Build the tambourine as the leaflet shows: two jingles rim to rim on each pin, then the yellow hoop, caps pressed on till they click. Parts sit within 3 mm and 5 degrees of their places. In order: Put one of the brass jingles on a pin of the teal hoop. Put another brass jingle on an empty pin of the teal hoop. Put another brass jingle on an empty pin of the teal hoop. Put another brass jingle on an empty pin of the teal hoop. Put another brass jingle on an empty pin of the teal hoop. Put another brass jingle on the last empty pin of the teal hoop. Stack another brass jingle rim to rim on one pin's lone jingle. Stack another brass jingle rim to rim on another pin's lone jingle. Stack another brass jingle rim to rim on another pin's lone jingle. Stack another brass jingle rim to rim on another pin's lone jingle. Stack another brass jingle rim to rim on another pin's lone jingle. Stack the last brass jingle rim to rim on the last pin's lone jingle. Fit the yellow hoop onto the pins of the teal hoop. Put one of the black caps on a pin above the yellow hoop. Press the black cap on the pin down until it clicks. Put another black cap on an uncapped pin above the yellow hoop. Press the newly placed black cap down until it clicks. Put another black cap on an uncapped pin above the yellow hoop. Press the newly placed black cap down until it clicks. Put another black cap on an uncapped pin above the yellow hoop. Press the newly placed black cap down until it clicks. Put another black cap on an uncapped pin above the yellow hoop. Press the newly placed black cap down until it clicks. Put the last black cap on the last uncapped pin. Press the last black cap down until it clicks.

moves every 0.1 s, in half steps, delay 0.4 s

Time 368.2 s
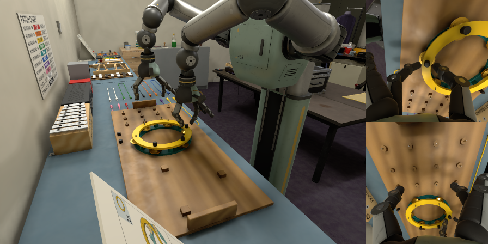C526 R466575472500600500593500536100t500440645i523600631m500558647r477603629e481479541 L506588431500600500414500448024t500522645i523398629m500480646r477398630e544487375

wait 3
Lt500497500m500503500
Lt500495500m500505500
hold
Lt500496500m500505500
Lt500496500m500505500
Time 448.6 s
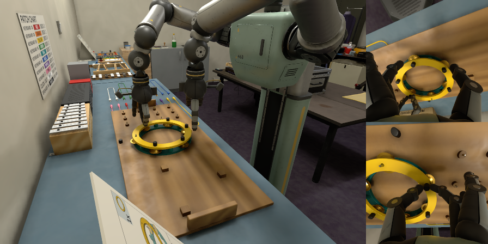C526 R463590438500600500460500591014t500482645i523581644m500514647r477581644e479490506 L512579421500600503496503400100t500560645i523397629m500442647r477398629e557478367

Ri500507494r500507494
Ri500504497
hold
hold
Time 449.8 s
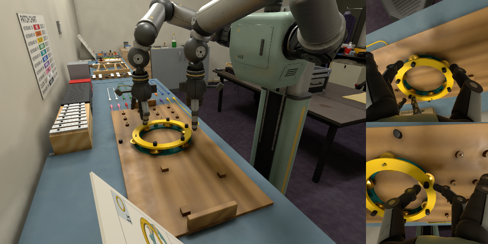C526 R463587438500600500460500591025t500477645i523603629m500521647r477602629e479489506 L512579420500600503496503400100t500560645i523397629m500442647r477398629e557478367

R467500459502502501500
R466498457502504501500
R464498456502504501500
R465500458
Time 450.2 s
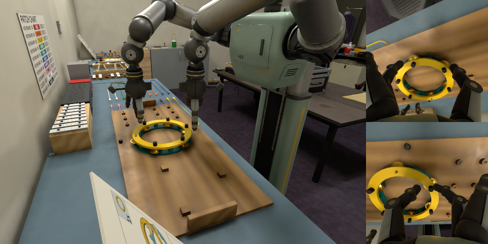C526 R458584432500600500460500592025t500477645i523603629m500521647r477602629e481488501 L512579421500600503496503400100t500560645i523397629m500442647r477398629e557478367

R464502460502504501500
R469506463
R482516472
R493530488
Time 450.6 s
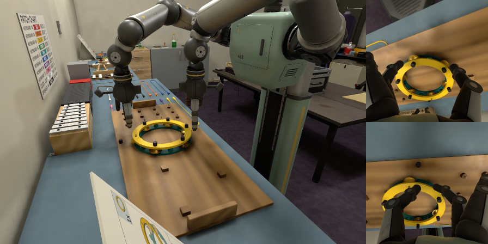C526 R450584423500600502462498593025t500477645i523603629m500521647r477602629e487492487 L512579420500600503496503400100t500560645i523397629m500442647r477398629e557478367

R499536502
R501530506501502503500
R502520504
R505512503499500502500
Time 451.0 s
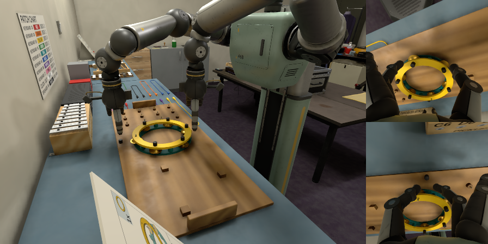C526 R445587415500600503464497593025t500477645i523603629m500521647r477602629e497502470 L512579420500600504496504400100t500560645i523397629m500442647r477398629e557478367

R504504505
hold
hold
hold
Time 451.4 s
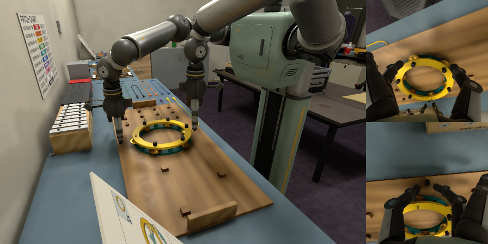C526 R444593415499600503464497593025t500477645i523603629m500521647r477602629e497507469 L512579420500600503496503400100t500560645i523397629m500442647r477398629e557478367

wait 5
R505500508
hold
hold
hold
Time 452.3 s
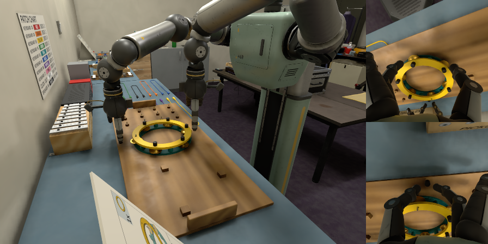C526 R444593415499600503464497593025t500477645i523603629m500521647r477602629e496507470 L512579420500600503496503400100t500560645i523397629m500442647r477398629e557478367

hold
R504500505
R505504508
R505506508
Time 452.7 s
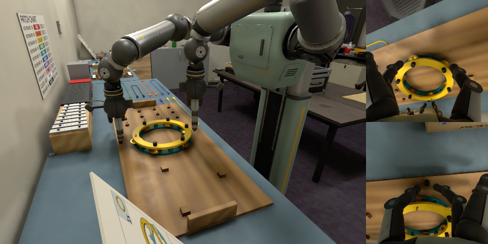C526 R445594416499600503464497593025t500477645i523603629m500521647r477602629e496506470 L512579420500600503496503400100t500560645i523397629m500442647r477398629e557478367

R503508507
R504510505
R504510505
R504510505
R502510504
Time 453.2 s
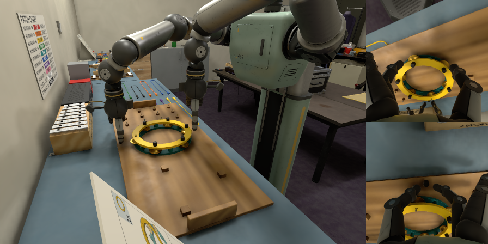C526 R445595416499600503464497593025t500477645i523603629m500521647r477602629e495506471 L512579420500600503496503400100t500560645i523397629m500442647r477398629e557478367

R502508504
R502504504
R502504504
Rt500499500
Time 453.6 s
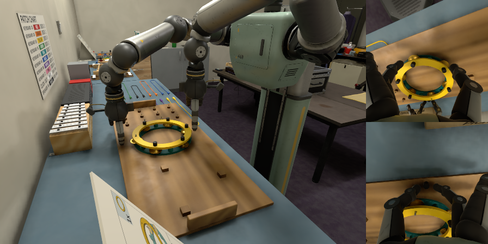C526 R445597416499600503464497593025t500477645i523603629m500521647r477602629e495508471 L512579420500600503496503400100t500560645i523397629m500442647r477398629e557478367

hold
hold
hold
Rt500498500
hold
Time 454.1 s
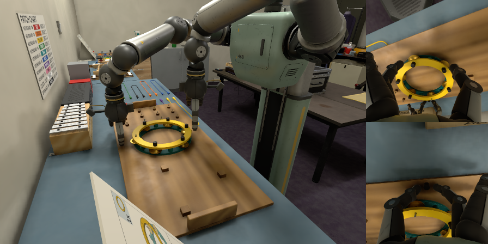C526 R445598416499600503464497593025t500478645i523603629m500521647r477602629e495509471 L512579420500600503496503400100t500560645i523397629m500442647r477398629e557478367

hold
R502504504t500498501
hold
hold
Rt500497502
R504506505
hold
hold
Rt500496502
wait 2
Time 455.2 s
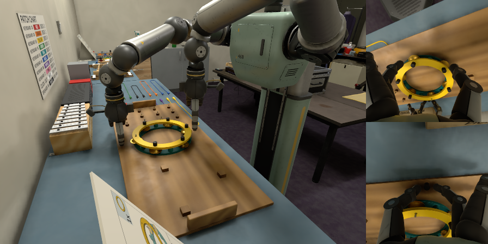C526 R445598416499600502464497593024t500478644i523603629m500521647r477602629e495509471 L512579420500600503496503400100t500560645i523397629m500442647r477398629e557478367

R502506504
R502504504t500495501
hold
R502502504
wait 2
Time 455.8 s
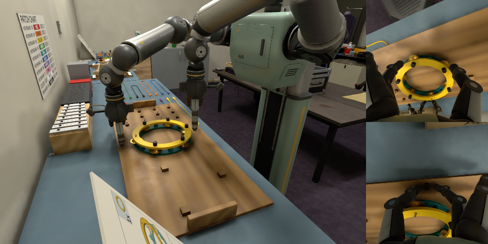C526 R445598416499600502464498593025t500478645i523603629m500521647r477602629e495509471 L512579421500600503496503400100t500560645i523397629m500442647r477398629e557478367

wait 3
Rt500502501m500496500
Rt500505500m500494500
R504504505
Rt500506500m500494500
R503504507t500506500m500494500
Rm500494500
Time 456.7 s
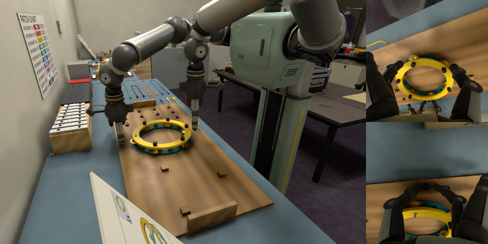C526 R444598416499600503464497593025t500477645i523603629m500520647r477602629e495509471 L512579420500600503496503400100t500560645i523397629m500442647r477398629e557478367

Rt500506500m500494500
Rt500502499m500497499
Rt500505498i500499501m500493497r500499502
Rt500507497i500495504m500490495r500496504
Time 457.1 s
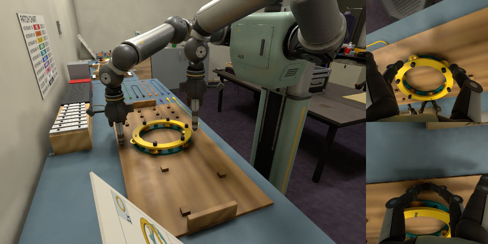C526 R445598416499600502464497593014t500481645i523603629m500513647r477602629e495509471 L512579420500600503496504400100t500560645i523397629m500442647r477398629e557478367

Ri500492506r500494505
Rr500494505
Rt500507498i500494505r500494505
Ri500493504r500494505
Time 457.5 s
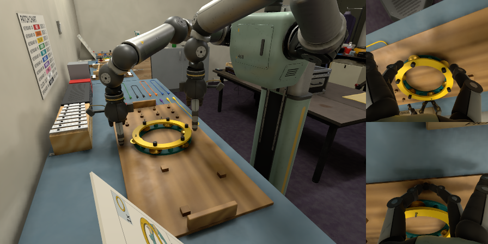C526 R445598416499600502464497593011t500482645i523602629m500511647r477602629e495509471 L512579420500600503496504400100t500560645i523397629m500442647r477398629e557478367

Ri500493504r500493505
Ri500494504r500493505
Ri500493504
Rr500496503
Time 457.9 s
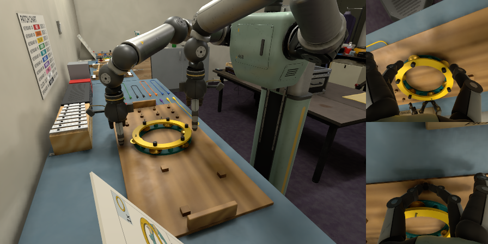C526 R445598416499600502464497593009t500483645i523595635m500510647r477596634e495509471 L512579420500600503496504400100t500560645i523397629m500442647r477398629e557478367

hold
Ri500495502r500499500
Rr500502498
hold
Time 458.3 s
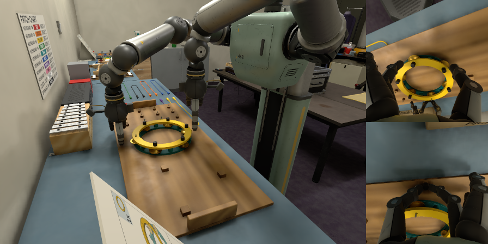C526 R445598416499600502464497593009t500483645i523588640m500510647r477589640e495509471 L512579420500600503496503400100t500560645i523397629m500442647r477398629e557478367

hold
R503500507
R503494507
R501488506
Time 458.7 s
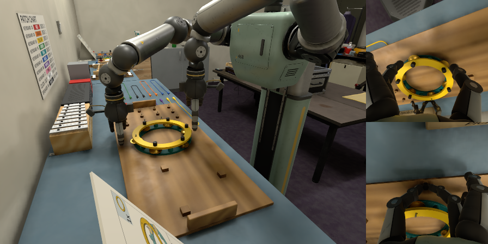C526 R445598416499600502464497593009t500483645i523582643m500510647r477586642e495509471 L512579420500600503496503400100t500560645i523397629m500442647r477398629e557478367

R502484504t500505499i500502499m500494498r500506496
R504486505t500504499i500505498m500495498r500508495
R504488505i500508496r500509494
Ri500507496r500508494
Ri500506497
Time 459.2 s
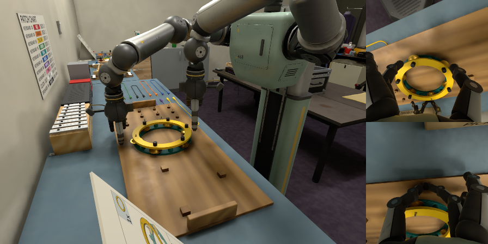C526 R444597416499600503464497593009t500483645i523580644m500510647r477585642e495508471 L512579420500600503496503400100t500560645i523397629m500442647r477398629e557478367

hold
hold
hold
hold
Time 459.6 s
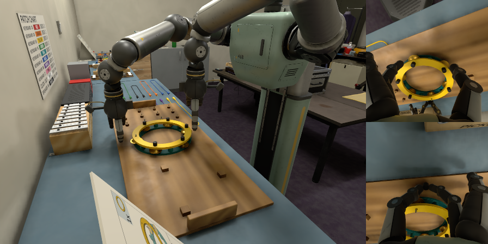C526 R444595416499600503464497593010t500483645i523586641m500511647r477592638e495507471 L512579420500600503496503400100t500560645i523397629m500442647r477398629e557478367

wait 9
R504494505
R504488505
R504478505
R504472505500498500500
R504466505500492500500
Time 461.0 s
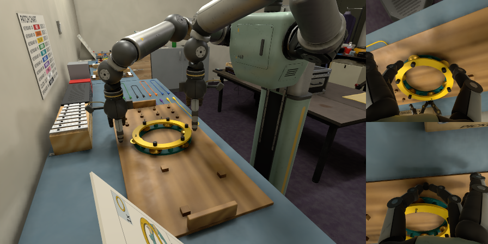C526 R444595416499600503464497593010t500483645i523590639m500511647r477590639e495507471 L512579420500600503496503400100t500560645i523397629m500442647r477398629e557478367

R507462504500484500500
R517464504500478500500
R531472501500472500500
R540484500500470500500
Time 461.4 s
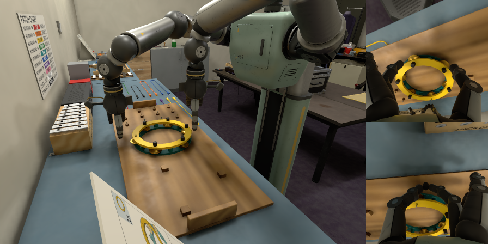C526 R445590416499600503463497593010t500483645i523590639m500511647r477590639e495504471 L512579420500600503496503400100t500560645i523397629m500442647r477398629e557478367

R544494498499470497500
R544496498499472497500
R542498498500474500500
R533504500500484500500
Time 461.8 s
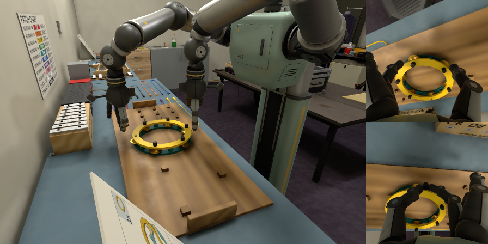C526 R449584416498600503447497585010t500483645i523590639m500511647r477590639e495496474 L512579420500600503496503400100t500560645i523397629m500442647r477398629e557478367

R526510500
R515512503
R507512504
hold
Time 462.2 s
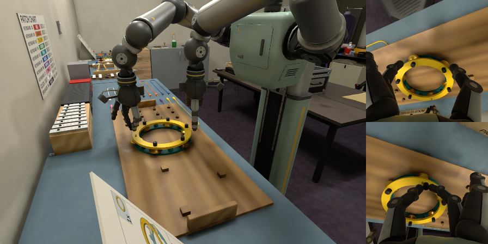C526 R457583415498600502431497572010t500483645i523590639m500511647r477590639e493490478 L512579420500600504496504400100t500560645i523397629m500442647r477398629e557478367

hold
hold
hold
hold
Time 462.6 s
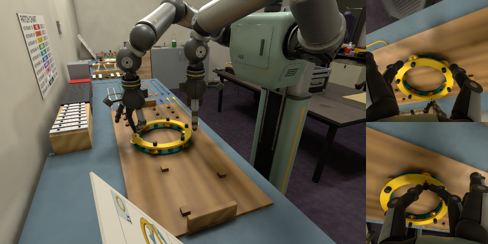C526 R460586415498600503431497572010t500483645i523590639m500511647r477590639e493491479 L512579420500600503496504400100t500560645i523397629m500442647r477398629e557478367

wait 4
R500498500
hold
hold
hold
R502500504
R503502502
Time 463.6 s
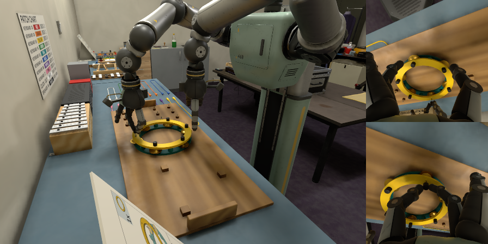C526 R460586414498600502431497572010t500483645i523590639m500511647r477590639e493491479 L512579420500600503496503400100t500560645i523397629m500442647r477398629e557478367

R502502501
R501502503
R501502503
R502502504499500502500
hold
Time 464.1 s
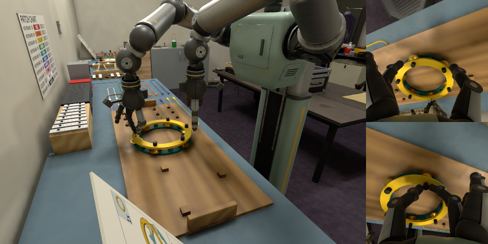C526 R460586414498600502431497572010t500483645i523590639m500511647r477590639e493491478 L512579420500600503496503400100t500560645i523397629m500442647r477398629e557478367

hold
hold
hold
hold
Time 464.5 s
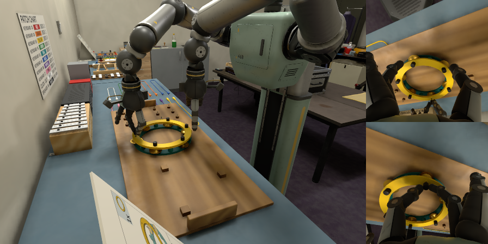C526 R460587414498600502431497572010t500483645i523590639m500511647r477590639e493492479 L512579420500600503496503400100t500560645i523397629m500442647r477398629e557478367

R501498503
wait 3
R502500501
R502502501
hold
R501502503
R501504503
R503504502
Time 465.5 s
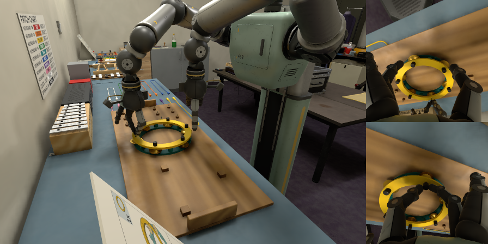C526 R460587414498600502431497572010t500483645i523590639m500511647r477590639e493492479 L512579420500600503496503400100t500560645i523397629m500442647r477398629e557478367

R503502502
hold
R502500504
hold
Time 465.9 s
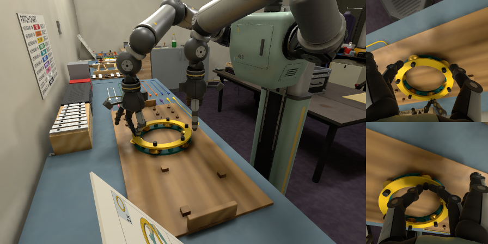C526 R459588414498600502431497572010t500483645i523590639m500511647r477590639e492492478 L512579420500600503496503400100t500560645i523397629m500442647r477398629e557478367

hold
hold
hold
hold
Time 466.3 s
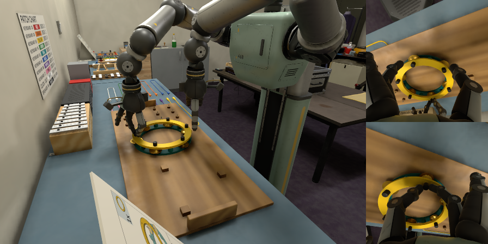C526 R460589414498600502431497572010t500483645i523590639m500511647r477590639e492493478 L512579420500600503496503400100t500560645i523397629m500442647r477398629e557478367

Rt500502499m500497499r500503498
Rt500501500m500499500r500501500
Rt500499500m500501500
Rt500499500
Rt500498500m500501500r500499501
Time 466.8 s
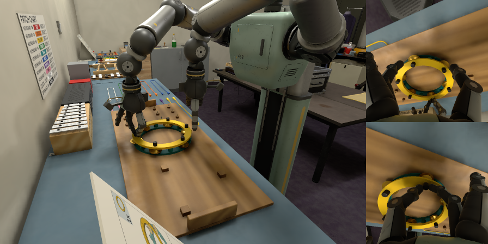C526 R460589414498600502431497572010t500483645i523590639m500511647r477590639e492493478 L512579420500600503496503400100t500560645i523397629m500442647r477398629e557478367

Rm500501500r500498502
Rt500495500i500501499m500505500r500499501
Rt500493499i500506495m500509499r500506495
Rt500495499i500509493r500506496
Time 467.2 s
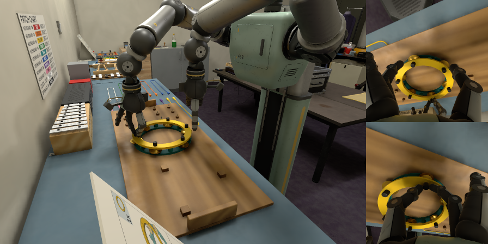C526 R460589414498600502431497572012t500482645i523590639m500512647r477591639e492493478 L512579420500600503496503400100t500560645i523397629m500442647r477398629e557478367

Rt500498500i500510493r500511491
Ri500507495
Rt500501500i500505496r500508493
hold
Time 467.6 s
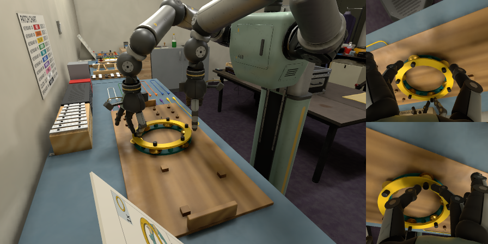C526 R460589414498600502431497572022t500478645i523592637m500517647r477591639e492493478 L512579420500600503496503400100t500560645i523397629m500442647r477398629e557478367

hold
Rr500502499
R502494504i500502498
R501490503498500499500
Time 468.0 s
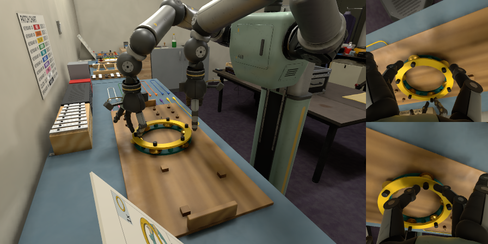C526 R460589414498600502431497572027t500477645i523602630m500521646r477600631e492493478 L512579420500600503496503400100t500560645i523397629m500442647r477398629e557478367

R501488503497500498500
R502488501r500501499
R502488501499500497500
R500490500499500497500
R499494502498500499500r500502498
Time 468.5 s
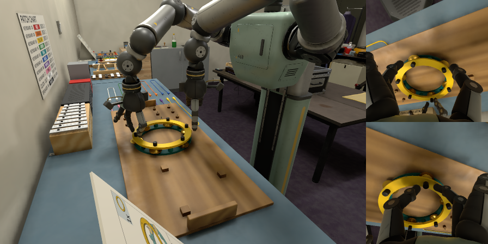C526 R460588414498600502431497572027t500477645i523601631m500521646r477602630e492492479 L512579420500600503496503400100t500560645i523397629m500442647r477398629e557478367

R501496503
hold
hold
hold
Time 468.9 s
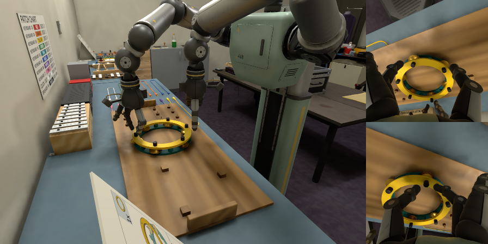C526 R460586414500600501431499572027t500477645i523601631m500521646r477601631e492491479 L512579420500600503496503400100t500560645i523397629m500442647r477398629e557478367

Rt500503500i500502498m500497500r500502498
Rt500505500m500496500
Rm500496500
Rt500505500m500496500
Rt500505500m500496500
Rt500505500m500496500
